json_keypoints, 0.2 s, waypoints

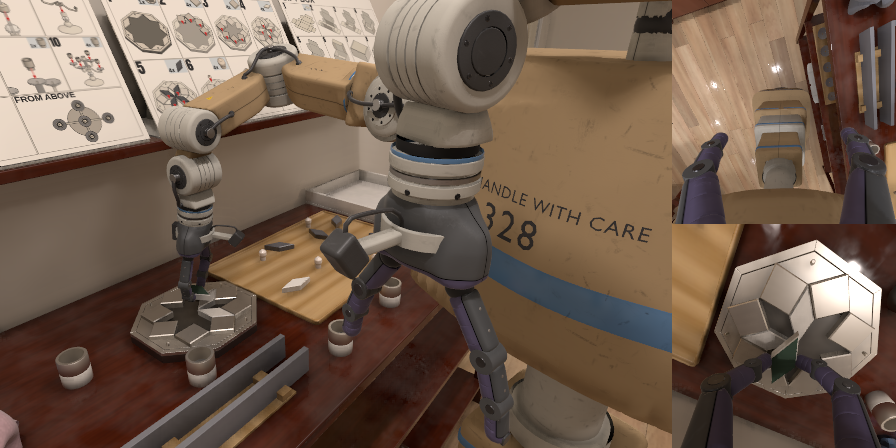R 250 -579 826, 5 -13 -99, 74 67 -5, 24, tips 0 -21 146, 0 20 146. L 284 -32 1032, 0 0 -100, 0 -100 0, 126, tips 0 75 146, 0 -74 147. Base. Camera 513 140 1276, -59 -70 -40, -77 64 1
{"right": {"points": [243.5, -563.7, 944.7, 233.6, -593.7, 826.9, 266.3, -564.0, 824.9], "thumb": [0.0, -21.2, 145.9], "index": [0.0, 19.6, 146.5]}, "left": {"points": [283.8, -32.1, 1152.2, 283.6, -104.9, 1032.0, 283.6, 41.2, 1032.3], "thumb": [0.0, 74.6, 146.0], "index": [0.0, -74.1, 146.5]}, "base": [0.0, 0.0, 0.000]}

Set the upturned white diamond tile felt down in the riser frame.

{"right": {"points": [213.8, -562.9, 956.0, 205.5, -590.3, 838.5, 224.8, -568.6, 835.7], "thumb": [0.0, -13.8, 143.4], "index": [0.0, 9.0, 142.9]}, "left": {"points": [283.8, -32.2, 1152.2, 283.5, -104.8, 1032.0, 283.5, 41.3, 1032.5]}, "base": [0.1, 0.0, 0.000]}
